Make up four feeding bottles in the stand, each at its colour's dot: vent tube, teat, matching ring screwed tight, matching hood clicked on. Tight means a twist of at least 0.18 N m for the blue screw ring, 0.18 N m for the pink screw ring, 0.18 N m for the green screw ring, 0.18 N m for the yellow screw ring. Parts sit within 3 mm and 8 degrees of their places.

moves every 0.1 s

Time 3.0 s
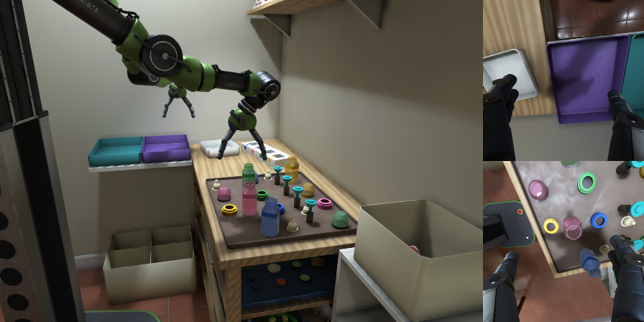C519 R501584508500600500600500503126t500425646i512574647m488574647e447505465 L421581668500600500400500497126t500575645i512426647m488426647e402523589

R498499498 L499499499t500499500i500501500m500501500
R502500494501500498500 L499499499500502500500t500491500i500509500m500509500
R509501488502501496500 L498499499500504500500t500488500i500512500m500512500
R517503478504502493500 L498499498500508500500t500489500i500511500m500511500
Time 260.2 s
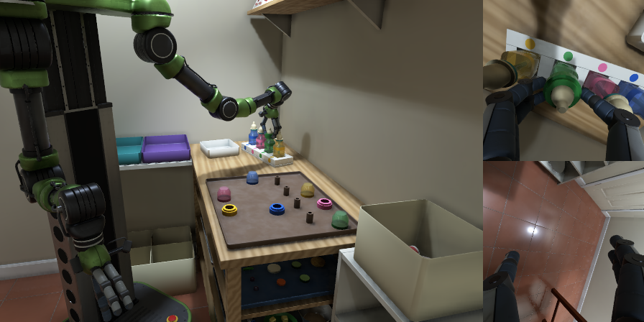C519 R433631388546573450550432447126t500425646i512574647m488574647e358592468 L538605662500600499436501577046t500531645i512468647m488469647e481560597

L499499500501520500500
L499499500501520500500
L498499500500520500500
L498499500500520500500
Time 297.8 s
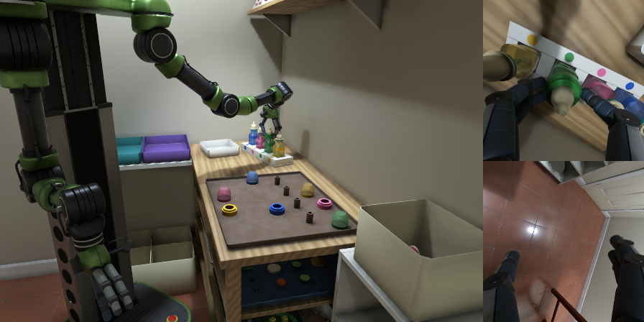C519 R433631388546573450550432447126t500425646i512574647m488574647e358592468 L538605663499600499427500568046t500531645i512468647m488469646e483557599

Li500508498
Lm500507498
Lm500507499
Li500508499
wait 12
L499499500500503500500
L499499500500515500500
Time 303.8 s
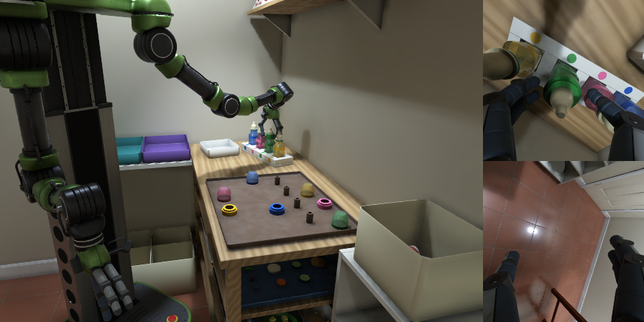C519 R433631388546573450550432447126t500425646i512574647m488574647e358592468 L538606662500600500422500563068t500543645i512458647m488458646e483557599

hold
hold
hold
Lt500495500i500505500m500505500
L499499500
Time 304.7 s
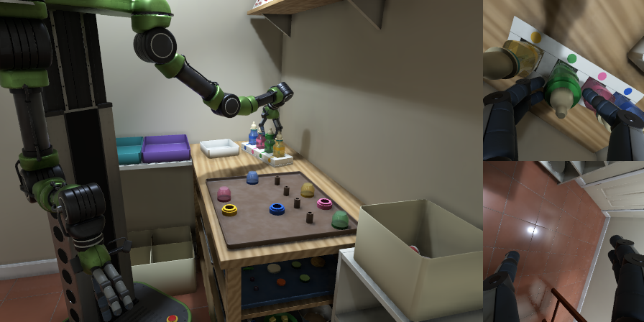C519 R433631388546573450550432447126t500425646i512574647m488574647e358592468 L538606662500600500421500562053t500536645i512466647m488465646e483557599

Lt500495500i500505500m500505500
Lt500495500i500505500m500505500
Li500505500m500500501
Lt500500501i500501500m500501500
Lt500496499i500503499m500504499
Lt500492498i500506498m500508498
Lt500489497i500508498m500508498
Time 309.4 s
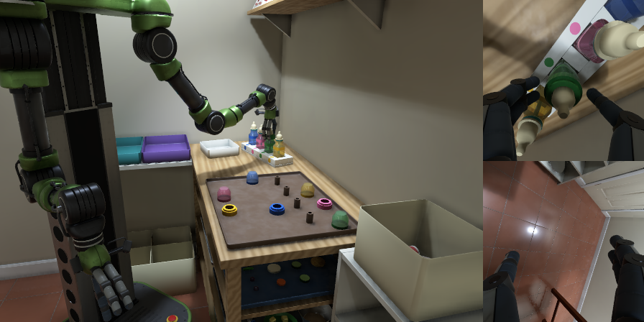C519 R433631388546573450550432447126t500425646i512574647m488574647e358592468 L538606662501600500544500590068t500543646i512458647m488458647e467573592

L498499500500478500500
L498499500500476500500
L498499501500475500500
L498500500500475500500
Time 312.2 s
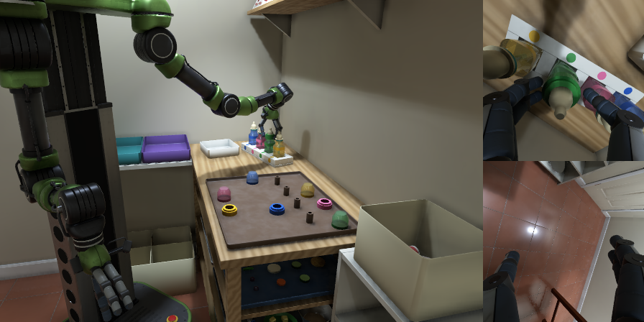C519 R433631388546573450550432447126t500425646i512574647m488574647e358592468 L538606663500600500422500562057t500537646i512463647m488463647e483557599

Lt500495500i500505500m500505500
Lt500495500i500505500m500505500
Lt500495500i500505500m500505500
Lt500495500i500501500m500505500
Lt500497499i500503499m500502499
Lt500493498i500506499m500505499
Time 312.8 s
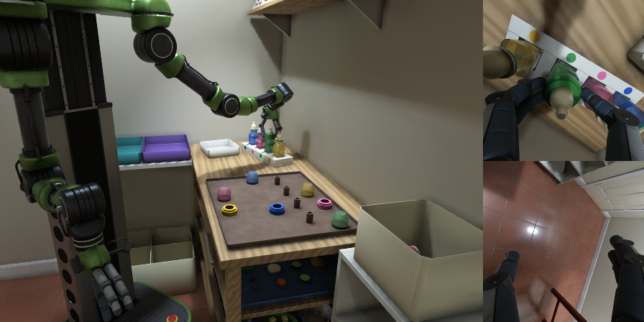C519 R433631388546573450550432447126t500425646i512574647m488574647e358592468 L538606663500600500422500562048t500532646i512467647m488467647e483557599

Lt500490497i500509498m500508498
L499499499500501500500
L499499499500508500500t500490498i500509498m500509498
L499498500500516500500
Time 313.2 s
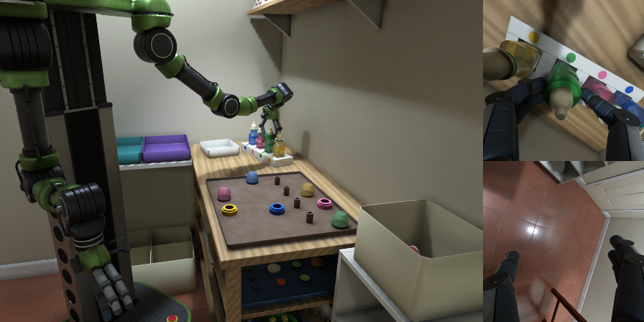C519 R433631388546573450550432447126t500425646i512574647m488574647e358592468 L538606662500600500425500566046t500531645i512468647m488468646e483557599

L498499500500521499500
L498498500500524499500
L498498500500524500500
L499498500500525500500
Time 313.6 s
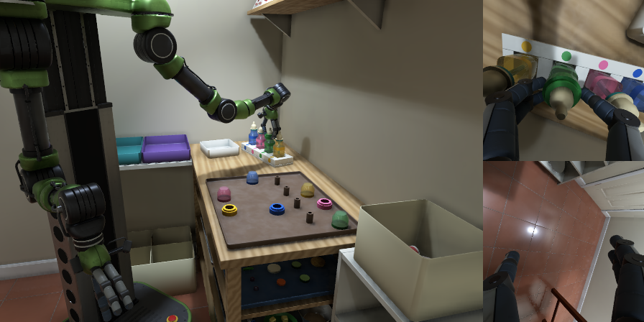C519 R433631388546573450550432447126t500425646i512574647m488574647e358592468 L538606663500600500445500583046t500531645i512468647m488468646e479562596

L499499500500525500500
L499499500500525500500
L499499500500524499500
L499499500501524499500
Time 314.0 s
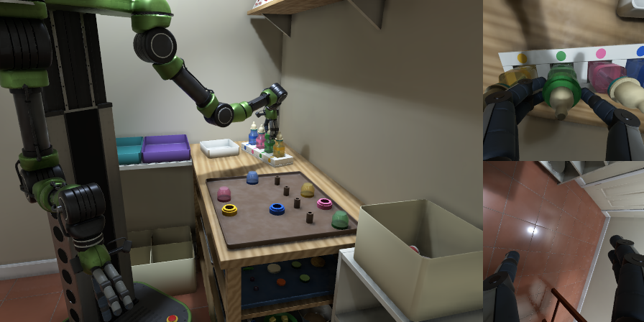C519 R433631388546573450550432447126t500425646i512574647m488574647e358592468 L538606663500600499467501595046t500531645i512468647m488468646e476566594

L499499500501525499500
L499499500500525500500
L499498500500525500500
L499499500500524500500
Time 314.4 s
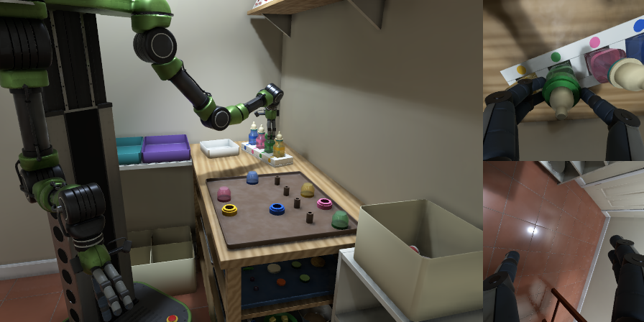C519 R433631388546573450550432447126t500425646i512574647m488574647e358592468 L538606663500600500499500600046t500531645i512468647m488468646e473569593

L499499500500524499500
L498499500500524499500
L498499500500525499500
L499499500500525500500
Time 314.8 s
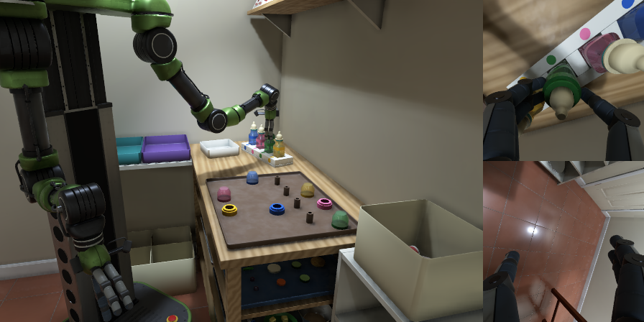C519 R433631388546573450550432447126t500425646i512574647m488574647e358592468 L538607663500600499527500596046t500531645i512468647m488468646e469572592

L499499500500525500500
L498499500500523500500
L498499500500517499500
L499499500500493500500
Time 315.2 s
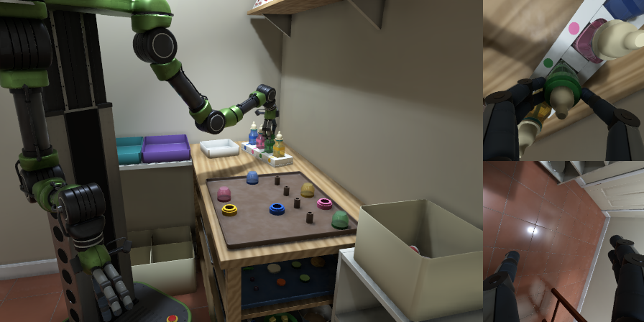C519 R433631388546573450550432446126t500425646i512574647m488574647e358592468 L538607663500600499548500588046t500531645i512467646m488469646e467573592

hold
hold
hold
hold
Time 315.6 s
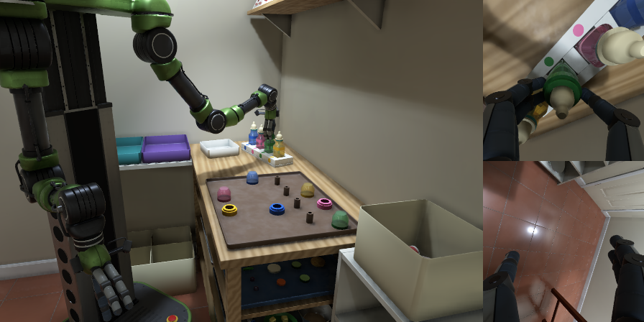C519 R433631388546573450550432447126t500425646i512574647m488574647e358592468 L538607663500600499538501593046t500531645i512468646m488469646e468572592

Lt500495499i500505499m500503499
Lt500499500i500500501m500501500
Lt500502500i500498500m500499500
Lt500503500i500497500m500497500
Lt500504500i500496500m500496500
Lt500509500i500493500m500492500
Lt500509500i500493500m500492500
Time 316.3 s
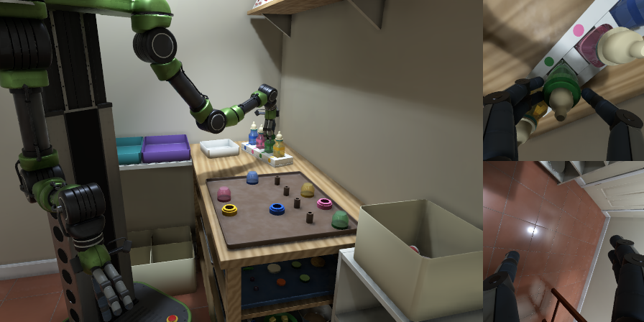C519 R433631388546573450550432447126t500425646i512574647m488574647e358592468 L538607663500600499538501593056t500536645i512463647m488464646e468572592

hold
hold
hold
L498498500500496500500
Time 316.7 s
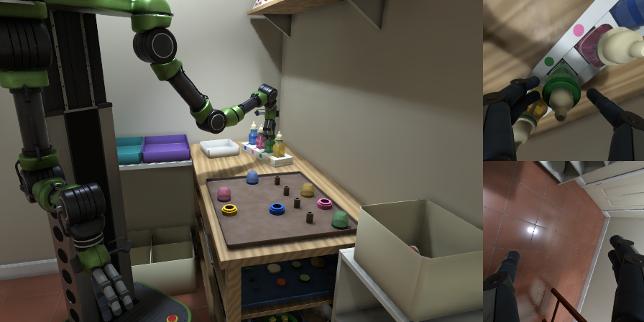C519 R433631388546573450550432447126t500425646i512574647m488574647e358592468 L538607663500600499538501593067t500543645i512458647m488458646e468572592

L498498500500490500500
L498498499500483500500
L498498499501480500500
L498498499501478500500
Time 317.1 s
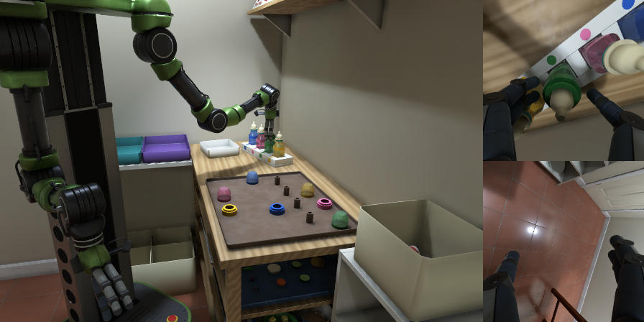C519 R433631388546573450550432447126t500425646i512574647m488574647e358592468 L538606663500600500520500598068t500543645i512458647m488458646e470571592

L498498499501478500500
L498498499500478500500
L498498499500478500500
L498498500500478500500
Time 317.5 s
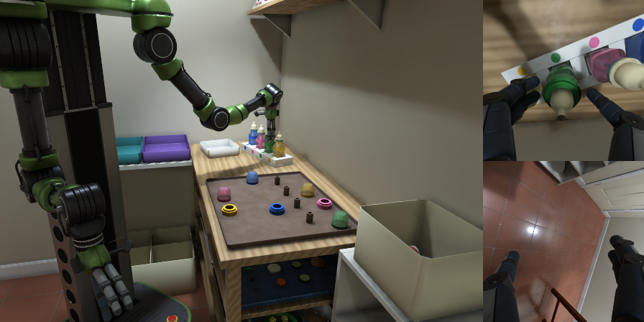C519 R433631388546573450550432447126t500425646i512574647m488574647e358592468 L538606663500600500498500600068t500543645i512458647m488458646e472570593

L498499500500478500500
L499498500500478500500
L499499499500478500500
L499499499501482500500
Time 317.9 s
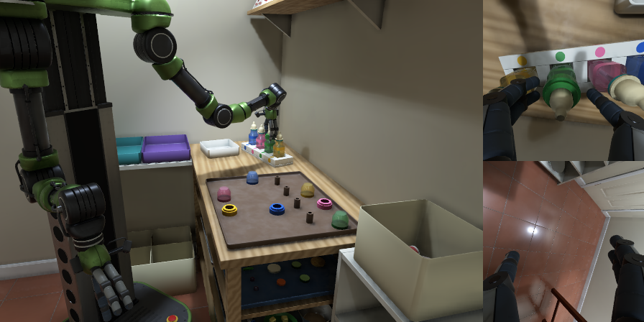C519 R433631388546573450550432447126t500425646i512574647m488574647e358592468 L538606663500600500469500595068t500543645i512458647m488458646e475567594

L499498500501489500500
hold
hold
hold
Lt500496501i500504500m500504501
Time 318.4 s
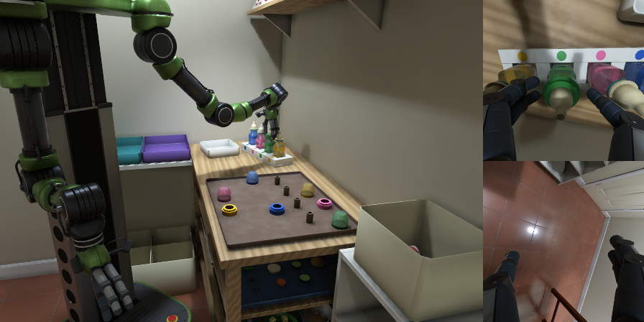C519 R433631388546573450550432447126t500425646i512574647m488574647e358592468 L538606663500600501463500593068t500543645i512458647m488458646e476566594

Lt500495501i500505500m500505501
Lt500495500m500505500
Lt500495500i500505500m500505500
Lt500495500i500505500m500505500
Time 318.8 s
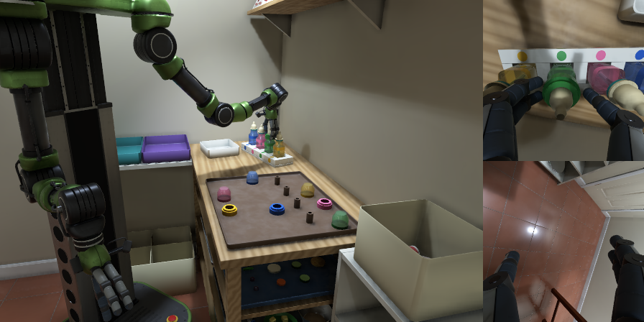C519 R433631388546573450550432447126t500425646i512574647m488574647e358592468 L538606663500600501463499593056t500537646i512463647m488464647e476565594

Lt500495500i500505500m500505500
Lt500495500i500505500m500505500
Lt500495500i500505500m500505500
Lt500499500i500505500m500501500
L499500499i500501500
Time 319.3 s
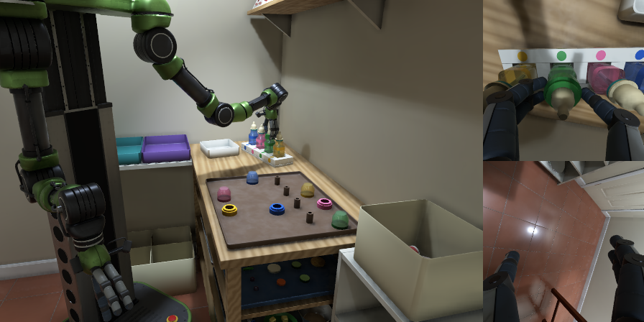C519 R433631388546573450550432447126t500425646i512574647m488574647e358592468 L538606663500600501463500593048t500533646i512469647m488467647e476565594

L499501499t500492498i500505499m500506499
Lt500484496i500510498m500511498
L498502500t500479494i500515496m500516496
L498501500
Li500516496m500517496
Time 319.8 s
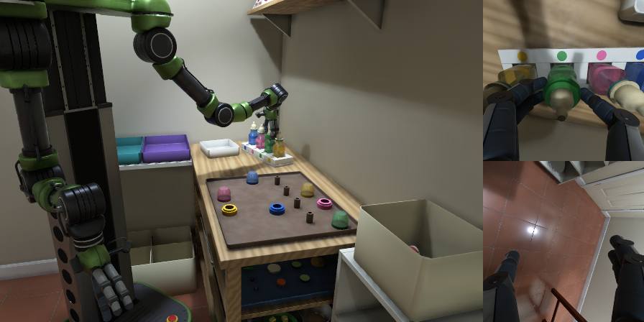C519 R433631388546573450550432446126t500425646i512574647m488574647e358592468 L538607662500600501463500593045t500530645i512469646m488467647e476566594

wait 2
L499501500500502500500
L499501500500504500500
L499501500500506500500
L499501500500507500500
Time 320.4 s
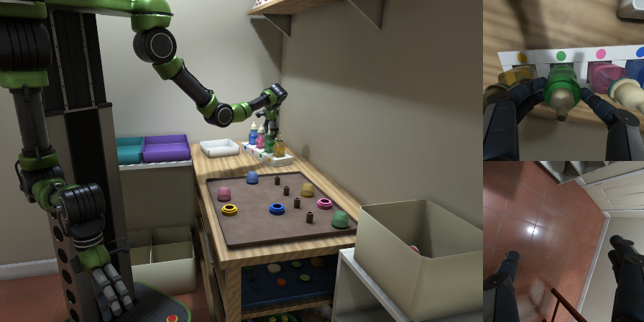C519 R433631388546573450550432447126t500425646i512574647m488574647e358592468 L538607663500600501467500594045t500530645i512469646m488468646e476566594

L499501500500508500500
L498501500500508500500
L499501500500508500500
L499501500500508500500
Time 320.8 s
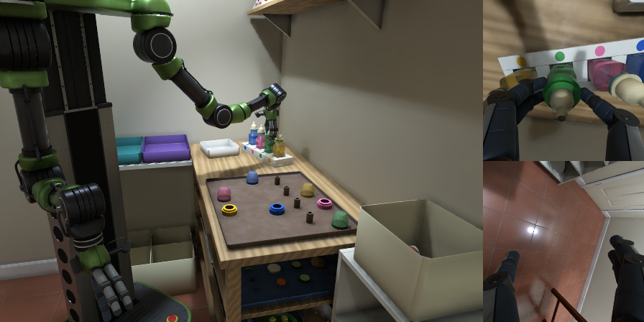C519 R433631388546573450550432446126t500425646i512574647m488574647e358592468 L538607662500600500475500597045t500530645i512469646m488468646e475567594

L499500500500507500500
L499499500500499500500
hold
hold
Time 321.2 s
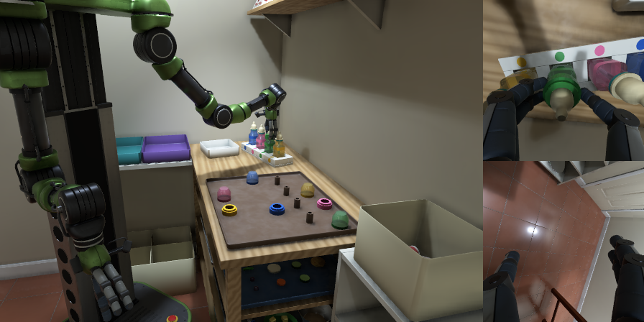C519 R433631388546573450550432447126t500425646i512574647m488574647e358592468 L538607662500600500475500597045t500530645i512469646m488468646e475567594

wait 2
L499499500500501500500
L499499500500502500500
L499499500500503500500
hold
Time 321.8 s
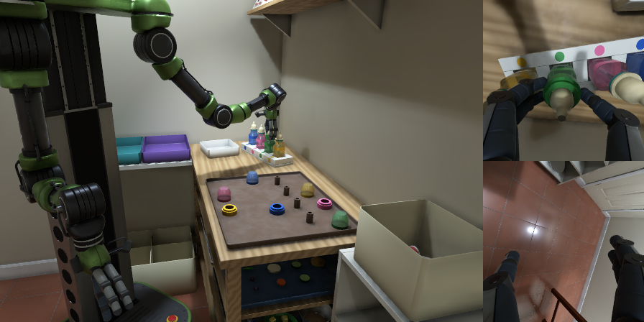C519 R433631388546573450550432447126t500425646i512574647m488574647e358592468 L538606662500600500476500597045t500530645i512469646m488468646e475567594

L499500500500503500500
hold
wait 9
Lt500491498i500508498m500509498
Lt500500501i500501500m500501500
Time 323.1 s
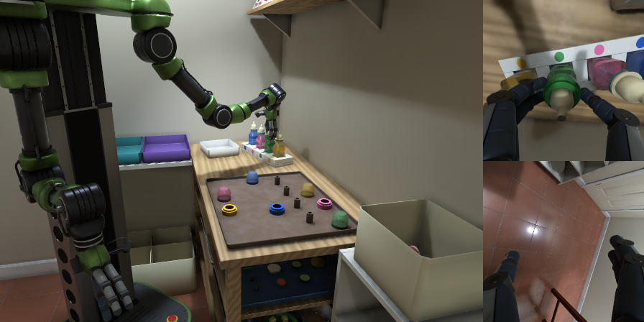C519 R433631388546573450550432447126t500425646i512574647m488574647e358592468 L538607662500600500478500597045t500530645i512469646m488467646e475567593

Lt500502500i500499500m500499500
Lt500503500i500498500m500497500
Lt500503499i500497500m500496500
Lt500508500i500492500m500492500
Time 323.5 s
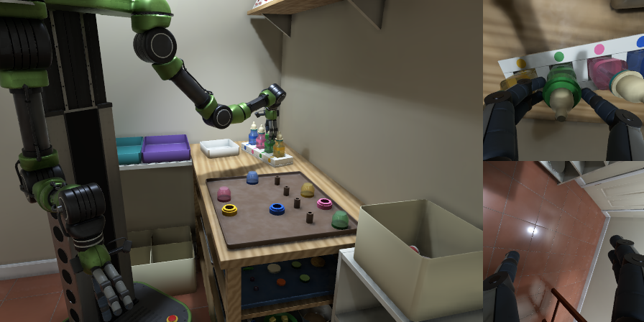C519 R433631388546573450550432447126t500425646i512574647m488574647e358592468 L538607662500600500478500598052t500534645i512466647m488464647e475567593

Lt500510500i500490500m500492500
Li500492500m500495500
Li500496500
hold
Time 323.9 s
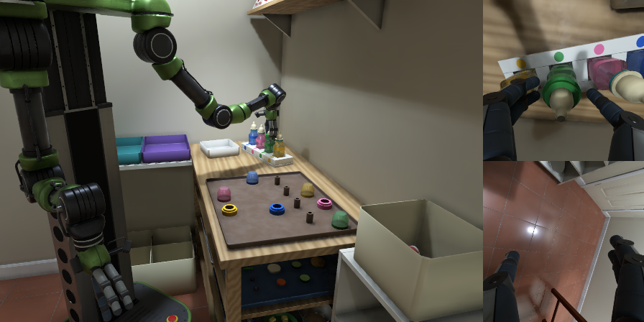C519 R433631388546573450550432447126t500425646i512574647m488574647e358592468 L538607663500600500479500598068t500543645i512458647m488458647e475567593

L499493500
L499484499
L499470500
L499457500
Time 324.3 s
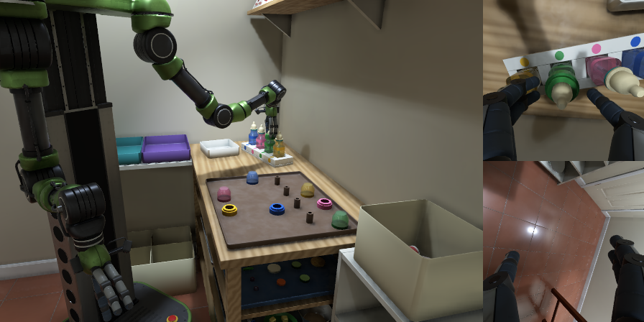C519 R433631388546573450550432447126t500425646i512574647m488574647e358592468 L538601663500600500479500598068t500543645i512458647m488458647e475567594

L497453491500502499500
L494461474500504500500
L491475457500507500500
L488488445500509500500
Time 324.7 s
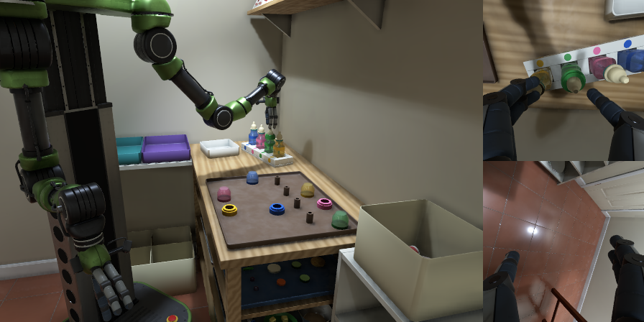C519 R433631388546573450550432447126t500425646i512574647m488574647e358592468 L536589654500600501484499599068t500543645i512458647m488458647e475568592

L487497438500511500500
L487502435500512500500
L487504435499513501500
L488506436499514501500
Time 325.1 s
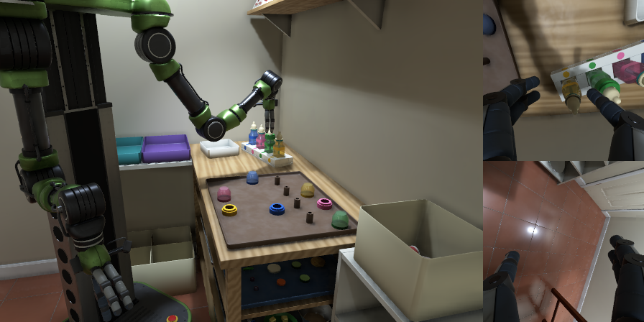C519 R433631388546573450550432446126t500425646i512574647m488574647e358592468 L533589635501600501495499600068t500543645i512458647m488458647e469577580

L489507436499514501500
L491508436499515500500
L493509435499516500500
L495511434499517500500
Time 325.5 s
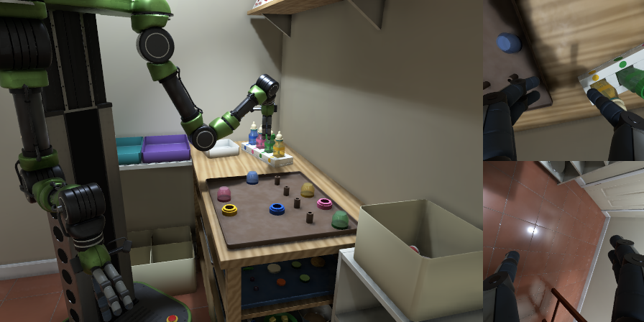C519 R433631388546573450550432447126t500425646i512574647m488574647e358592468 L530593611501600501515499599068t500543645i512458647m488458647e461584569

L496513434500517500500
L497514434500517500500
L498514435499518500500
L499513436499519500500
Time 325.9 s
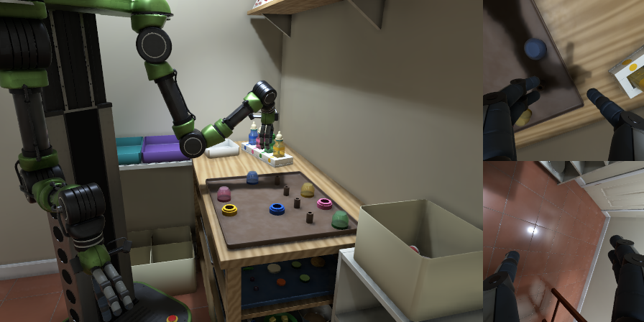C519 R433631388546573450550432446126t500425646i512574647m488574647e358592468 L529597592501600501532499595068t500543645i512458647m488458647e452588560

L499513436499519500500
L500513437499520500500
L501514437499520500500
L502515438499520500500
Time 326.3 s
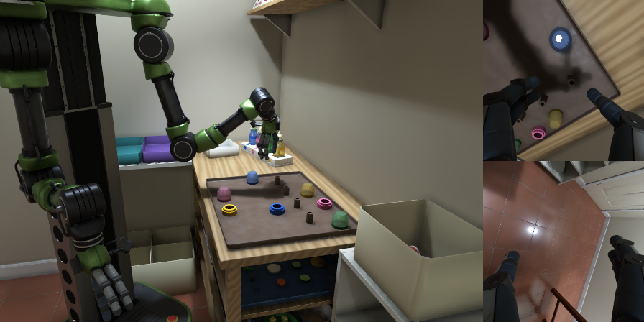C519 R433631388546573450550432446126t500425646i512574647m488574647e358592468 L530602568500600501555499583068t500543645i512458647m488458647e446590554

L502515438500520500500
L501514438500520500500
L501513437499520500500
L500513436499520500500
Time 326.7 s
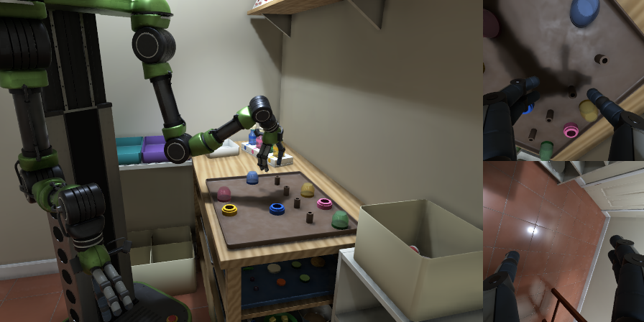C519 R433631388546573450550432446126t500425646i512574647m488574647e358592468 L530606550500600501571499570068t500543645i512458647m488458647e442590551

L500514435499520500500
L499513435499520500500
L499513435499520500500
L499514437499519500500
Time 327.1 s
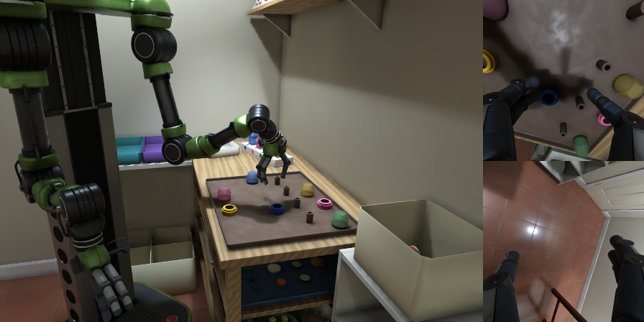C519 R433631388546573450550432446126t500425646i512574647m488574647e358592468 L530612525500600501587499550068t500543645i512458647m488458647e442590547

L500518443499517500500
L501523455499513499500
L501526470499509499500
L500527484
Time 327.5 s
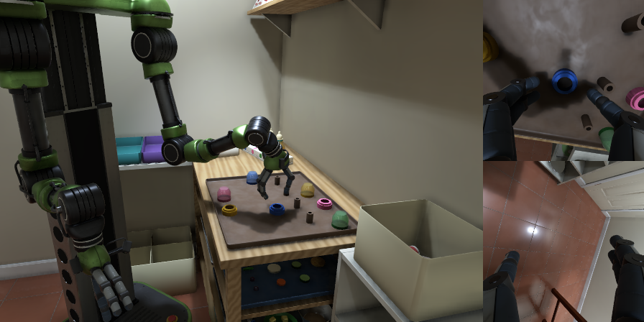C519 R433631388546573450550432446126t500425646i512574647m488574647e358592468 L531619510501600501593499537068t500543645i512458647m488458647e442590544

L500521494499502500500
hold
L500505500
hold
